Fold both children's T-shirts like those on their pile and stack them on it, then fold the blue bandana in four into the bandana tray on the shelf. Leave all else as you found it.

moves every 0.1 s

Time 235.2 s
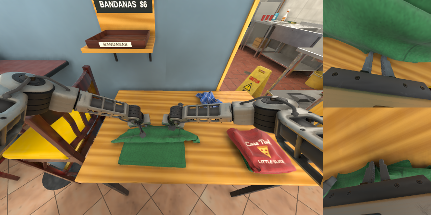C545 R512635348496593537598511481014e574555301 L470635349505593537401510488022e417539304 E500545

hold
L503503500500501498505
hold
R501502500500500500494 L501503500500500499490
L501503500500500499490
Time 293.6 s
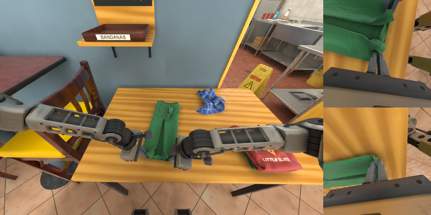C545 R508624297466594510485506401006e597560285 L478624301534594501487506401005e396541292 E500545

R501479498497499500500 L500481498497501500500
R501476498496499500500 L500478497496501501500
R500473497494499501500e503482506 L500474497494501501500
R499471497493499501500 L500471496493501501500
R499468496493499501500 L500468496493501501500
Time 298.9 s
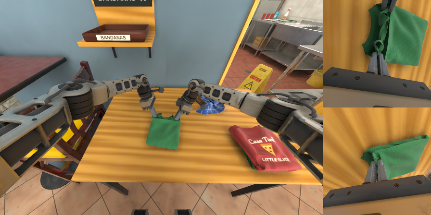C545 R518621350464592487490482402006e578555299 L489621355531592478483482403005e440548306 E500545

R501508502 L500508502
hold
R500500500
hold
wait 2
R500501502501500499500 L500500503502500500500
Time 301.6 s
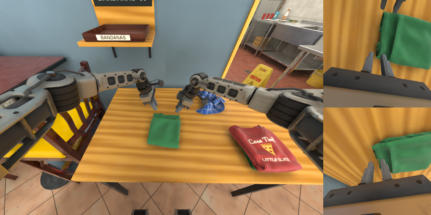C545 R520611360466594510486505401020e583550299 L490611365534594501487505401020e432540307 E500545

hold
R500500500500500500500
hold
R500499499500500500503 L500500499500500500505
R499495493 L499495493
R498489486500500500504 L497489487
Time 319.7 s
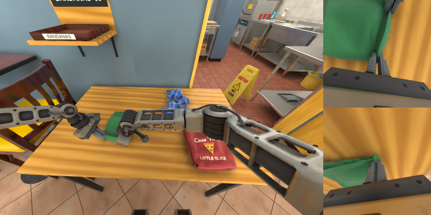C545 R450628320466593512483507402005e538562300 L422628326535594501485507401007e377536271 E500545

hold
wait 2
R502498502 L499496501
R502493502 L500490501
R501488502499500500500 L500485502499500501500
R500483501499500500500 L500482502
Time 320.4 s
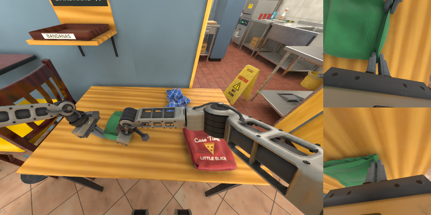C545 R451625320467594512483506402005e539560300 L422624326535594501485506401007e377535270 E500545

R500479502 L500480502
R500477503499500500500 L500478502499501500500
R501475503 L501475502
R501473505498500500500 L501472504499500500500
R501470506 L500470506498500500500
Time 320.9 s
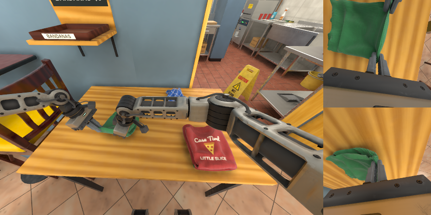C545 R451612322467594510483504402005e540554303 L422612327534594499484505401007e375531268 E500545

R501469507498500500500 L500469508
R502467508498499500500 L501468509498501500500e503487504
R502466509498499500500 L501468508498501501500
R502467508498500500500 L501468506497500501500
R501469505498500501500 L501469504497500500500
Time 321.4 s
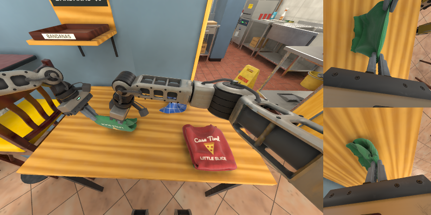C545 R452594326466594506484501401005e540545306 L422594331534594495484501401007e376525269 E500545

R502471501498501501500 L502470502498502500500
R503472499497502500500 L503472501498503501500
R503473498497502500500 L504474502497503501500
R503475498498503500500 L505475502497504500500
R503477497498504500500 L505477502498505500500
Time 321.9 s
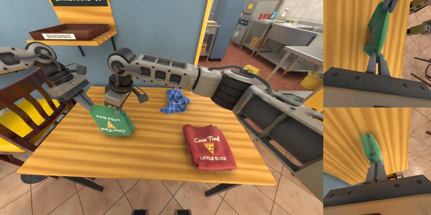C545 R453579326466594504480497402005e542538307 L424579332533594489479496402007e378521272 E500545

R504479497498504500500 L505479501498505500500
R504483497498503501500 L504482501498504501500
R503486497498503501500 L503486501498504501500
R501492499 L502491500
R500497500
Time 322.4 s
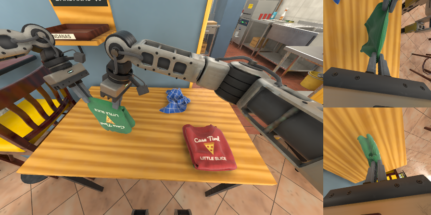C545 R455571324465594503475493403005e543534308 L426571333531594484472493404007e380518275 E500545

L500500500
hold
hold
hold
hold
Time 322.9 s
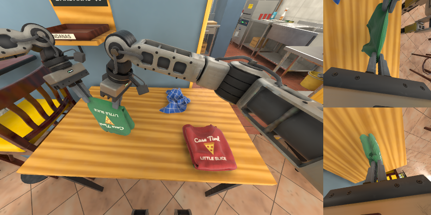C545 R455570324465594503475493403005e543534308 L426571333531594484472493404007e380518275 E500545

hold
hold
hold
hold
hold
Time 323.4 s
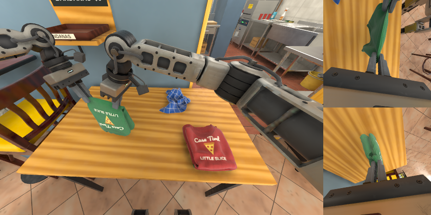C545 R455571324465594503475493403005e543534308 L426571333531594484472493404007e380518275 E500545

hold
R501500497499503500500 L502499500499503500500e503496503
R502499494498506500500 L504499500499507500500e506494507
R503498492498508500500 L506499500499509501500e507496509
R503498491499509501500 L506499500498509501500
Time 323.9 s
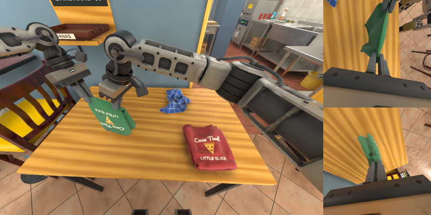C545 R455570322465594503468491406005e544534308 L428570333529594481464492407007e382516277 E500545

R503499491499509501500 L506498500498510501500
R503499490497510501500 L507498500498511501500
R502498489497511501500 L507498499497512501500
R501498489497512501500 L506499499497512501500
R501499489497512501500 L507499500498513501500
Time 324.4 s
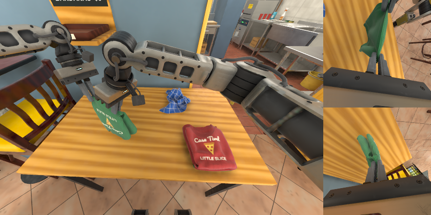C545 R457569317464593507450487414004e546534308 L431569332523593471446487417007e387516283 E500545

R500499489497512502500 L507498501498514502500
R499499489497513502500 L507498501497514502500
R498499490497513502500 L507499501497514503500
R496499489497513503500 L507499500497515503500
R496499490497514503500 L507499500497515503500
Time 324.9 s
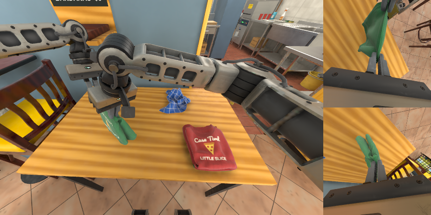C545 R456569311462592511432480429004e547535308 L435569333510592462427481434007e395515290 E500545

R496499490497514503500 L507500500497515503500
R495499491497514503500 L506500501497515503500
R493500492498513504500 L506499500498515504500e516493509
R492500493498513504500 L505499500498515504500e517490508
R492500493498513504500 L504500500498515504500e517490508
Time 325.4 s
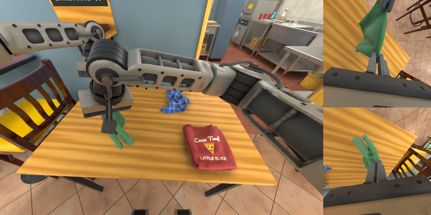C545 R452568307460590517418473449004e544536308 L438568333492590457413473458007e404512296 E500545

R492500494498513504500 L504501500498515504500e516493508
R491501495498512505500 L503501500498514505500e514495506
R491502495498512505500 L503501500498514505500e514494505
R491501496498512505500 L503501500498513505500e515491504
R490501496499511505500 L502501499499513505500
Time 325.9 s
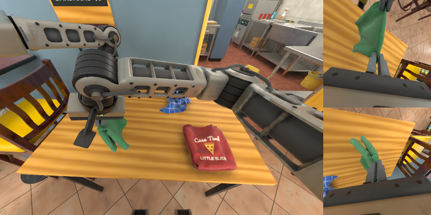C545 R448569304457587523412464470004e540538307 L440569333473587458408464483007e412508299 E500545

R491501497499510504500 L501501499499512504500
R491501497499509504500 L500501500499511504500
R491502498500509504500 L500501500499510504500
R492502498500508504500 L501501499500509504500
R493502499500507504500 L501501499500508504500
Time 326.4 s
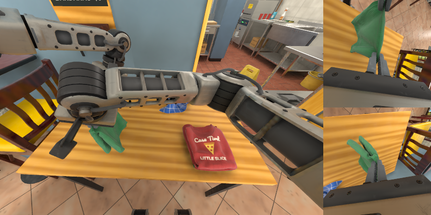C545 R443570303455584530411457486004e535539306 L441569332459584464410457502007e416507300 E500545

R494501500500506503500 L500501500500507503500
R496501500500504502500 L500500500500505502500
L500500500
hold
hold
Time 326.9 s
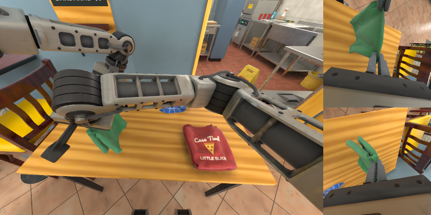C545 R441570303454582533412454491004e534540305 L441570332454582467412454508007e417507301 E500545

hold
hold
hold
hold
hold
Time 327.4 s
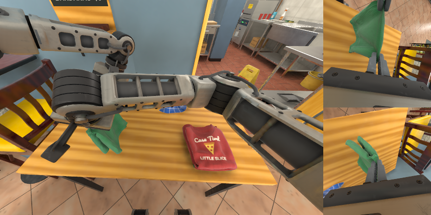C545 R441570303454582533412454491004e534540305 L441570332454582467412454508007e417507301 E500545

hold
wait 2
R500505500 L500506500
R501511499 L501512499
R502514499500500501500 L502515499499500501500
R503515499 L503514500e507504504
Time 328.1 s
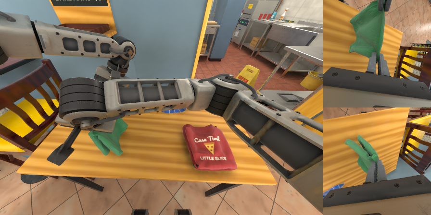C545 R441574302453582533412454491004e535542305 L441574332454582467412453508007e417509301 E500545

R505514500499500501500 L505514501
R506513500 L507513501
R507511500500500501500 L508511501500501501500
R509510499 L509509501
R514508499 L514508500
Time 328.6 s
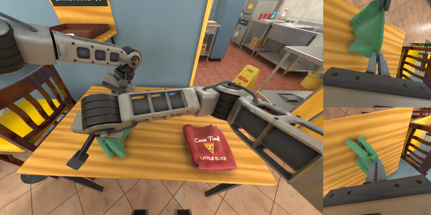C545 R445581302452582533413452491004e540547305 L445581332452581467413452509007e422512304 E500545

R518506501 L518506500
R522505501 L521504500
R525505501 L524504499
R526505501 L525505499
R526506501e525500500 L526506500500500499500
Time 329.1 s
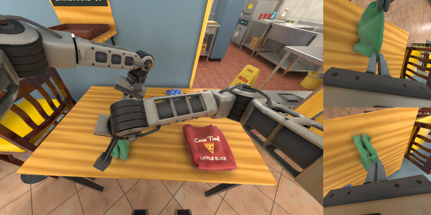C545 R457584303452581533413452491004e552549306 L456583332452581467413452509007e430515306 E500545

R526507500500500499500 L527507500
R527506500500500498500 L527507501500500498500
R528506499500501498500 L527506501
R527508498499501498500 L527507500501500498500
R526510499499501497500 L526510500501499497500
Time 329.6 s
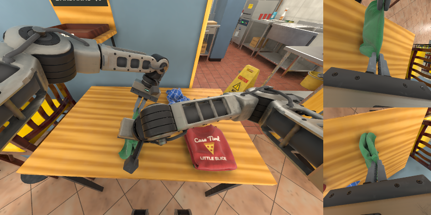C545 R472587302454583533411455491004e566550304 L471587332455583467411455508007e442519308 E500545

R524512500500500497500 L524513501500499497500
R522515500500500496500 L522516501500500496500
R522518499500501495500 L522519500500500496500
R521520498500501495500e514503495 L521521499500499495500
R520522499499501495500e513503495 L520521499500499495500
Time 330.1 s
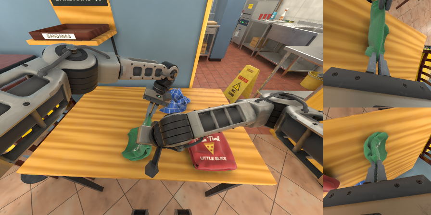C545 R484596302461586533408461492004e575552301 L483596332461586466408461507007e451527308 E500545

R519521500499501496500e513503494 L519521499501500495500
R519520500500501496500 L519520499501500495500
R518519500500501496500 L518519500500499496500
R517519500500501496500 L517518500500499496500
R515519499500501496500 L516518500501500496500
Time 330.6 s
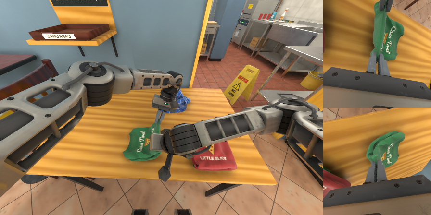C545 R494607302468589533405468494004e582554298 L493607332469589466405469505007e458535307 E500545

R515519499500501496500 L515517499501500496500
R515518499500501496500 L514517500500499496500
R514517500500501496500 L513517501500499497500
R512516499500501497500 L513516500500500497500
R512516499500501497500 L512516499501500497500
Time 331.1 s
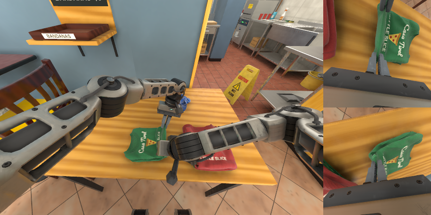C545 R501616301475591534403475495004e586558294 L501616331475591466403475504007e465542304 E500545

R511514500500500497500e504501497 L510515499501500497500
R509513500500500497500e502500499 L509513500500500497500
R507512500500501498500 L508512500500500497500
R507511499499501498500 L507511499
R504506500 L504506499500500499500
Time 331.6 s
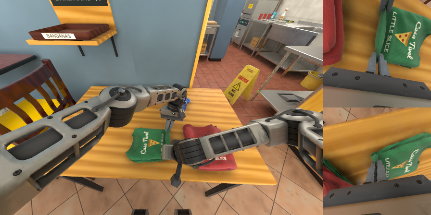C545 R506623301479592534402479496004e588559293 L506623331479592466402479504007e470548301 E500545

R502502500500500499500
L500500501
hold
hold
hold
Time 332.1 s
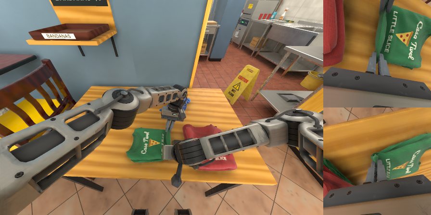C545 R506624301480592534402480496004e588559293 L506624331480592466402480504007e471548300 E500545

R501501500 L502501500
R503502501500500499509 L503502500500499499500
R505502500 L504502500
R504501500500500499514 L504502501500500499505
R504501500500500498506 L505501500500500498500
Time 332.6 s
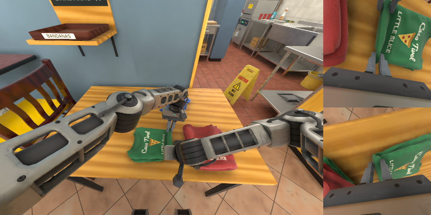C545 R508625301481592534402481496019e589559292 L508624331481592466402481503012e473549299 E500545

R504501501 L504501500500500498511
R503500501500501498510 L503501501500500498500
R504500500500501498500 L505501500500500498500
R505499500500500498500 L506500500500499497500
R507499500500500497500 L506498501500499497500
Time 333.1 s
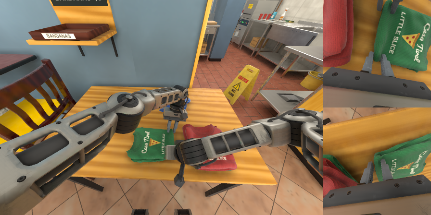C545 R511624302485593534401485497021e589559292 L510625331486593465401486502021e474550298 E500545

R507496500500501496500 L507495501500499497500
R508493499500501497500 L509492500500499497504
R506491499500500497500 L506491500500499497500
R505490500 L504489500500500498497
R502487501500499498500 L502486500500499498500
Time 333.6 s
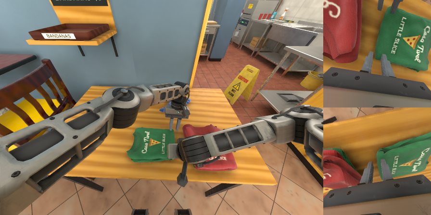C545 R514620302490593534401490497021e590556293 L514620331490593465400490501022e472547300 E500545

R502484500e502489504 L500483500
R502480500500498499500e502486504 L498480500500498499500
R502480500e503487503 L499479500500497499500
R501487500500499500500 L499487500
L499496499
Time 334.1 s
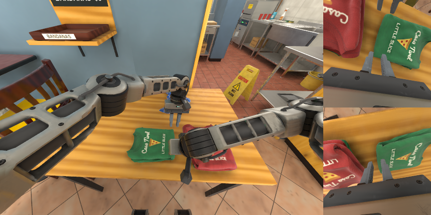C545 R515612302490594534401491495021e591551294 L513612331493594465400492498022e465540304 E500545

hold
R500500500
R500500500500499500503 L500500500500500500505
R501498499500497499500 L498499500500497500500
R501497499500494499500 L495497501500493499500
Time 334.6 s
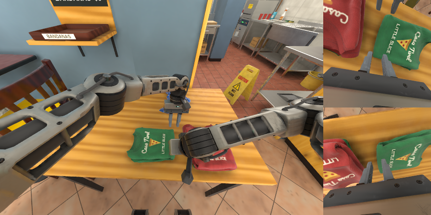C545 R515611301490594534401492491024e591550294 L512611331494594465400492495027e464540305 E500545

R501496500500492499500 L493496501500491499500e482491505
R502496500500491499505 L492496500500491499500
R502496499500491499500 L492496500500490499500
R502496499500490498503 L492495500500489498505
R502495500501489498500 L491495499500489498500
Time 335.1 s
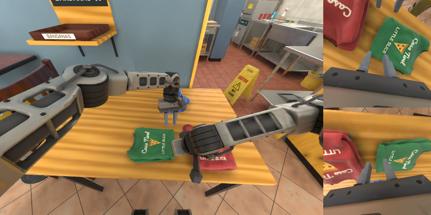C545 R516609301486594532404495474032e594547294 L508609331503594465403495476032e453536307 E500545

R503495500501489499500 L490495498501489499503
R503496500500489499500 L490495497501488499500
R503496501500488498505 L490495497500487498500
R503495502501487498500e508487498 L489495497500486498500
R504495502501486499500 L489495496500486499504
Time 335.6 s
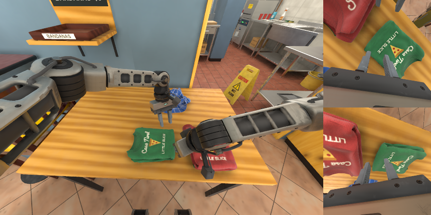C545 R517606302482594529412498453037e598542292 L503606330514594469412498453039e439532309 E500545

R504495503501486499500 L489496496500486499500
R504496503500486499500 L489496496501485499500
R504497503500485499500 L489497495501485499500
R503496504501485499505 L490497494500484499500
R503497505501484499500 L491497494500484499500
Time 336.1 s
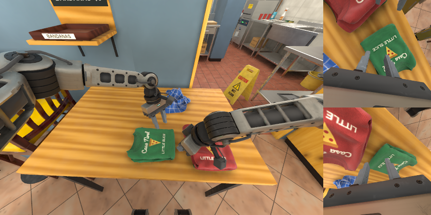C545 R519604303476594524429500430042e603537289 L497604327524594475429500430039e426529307 E500545

R504497506501484499500 L491497493501484499504
R504497506501484500500e508489494 L491497492501483500500e480489494
R504497506501483500500 L491497491500483500497e481488493
R504497507501483500500 L491497490500483499500e483488493
R503498507500482499503 L492498490501482499500
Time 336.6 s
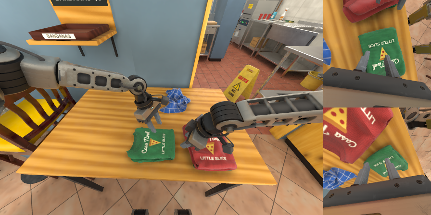C545 R522603307470594517454502411042e606532286 L492602322531594486454502411040e415523303 E500545

R503498508500482499500 L493498490501482500500
R502498509501482500494 L493498489500482500500
R502498510501482500500 L494498489500481500500
R501498510501481500500 L496498488501481500500
R501499510501481500500 L497499488501481500500
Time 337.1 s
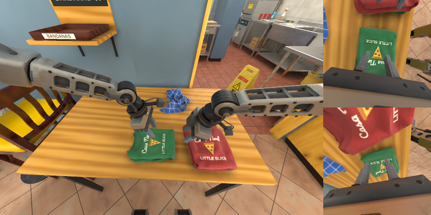C545 R523602312466594507487503401039e607529285 L489601316534594499487503401040e409516300 E500545

R501499510501481500500 L498499489500481500500
R500500510501481500500 L499500489500481500500
R499501511501481500500 L500501489500481500500e498500499
R498502511501481500500e491499509 L501501489501481500500e500506501
R497502512501481500500 L502501490501480501500
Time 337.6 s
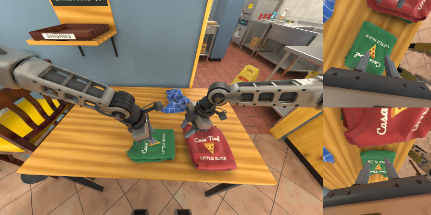C545 R522602318465594496522504403039e604530288 L489602310532594512523505403040e409514299 E500545

R497502511501481500500 L504501490501480500500
R497502510501481500500 L505502490501480500500
R495501509501481500500 L505502490500481500500
R494502509501482501500 L506502491500481501500
R494502509501482501500 L506503491500481501500
